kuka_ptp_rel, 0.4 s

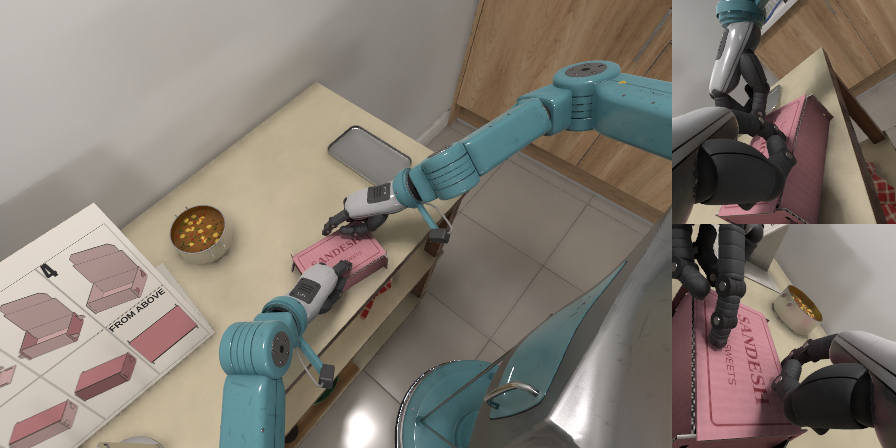R joints 66 34 -81 116 27 -60 52, 478 -27 870, 14 10 -99, 79 58 17, 0, tips 32 78 94, 28 108 122, 5 40 64. L joints 36 44 -41 115 73 -58 -27, 433 108 869, 7 -20 -98, -32 92 -21, 0, tips 33 -78 95, 29 -110 121, 6 -41 64. Torso joints 285. Base. Camera 240 245 1511, 38 -34 -86, -74 -68 -5

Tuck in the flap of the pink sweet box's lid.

R: PTP_REL {A1 4.10, A2 4.20, A3 2.87, A4 5.61, A5 7.84, A6 -3.52, A7 -2.23}
R: SET_index({index_x -0.3, index_y 1.6, index_z -0.4})
L: PTP_REL {A1 6.34, A2 3.09, A3 3.30, A4 -0.46, A5 6.75, A6 -6.79, A7 0.99}
L: SET_index({index_x 0.0, index_y -1.9, index_z -0.9})
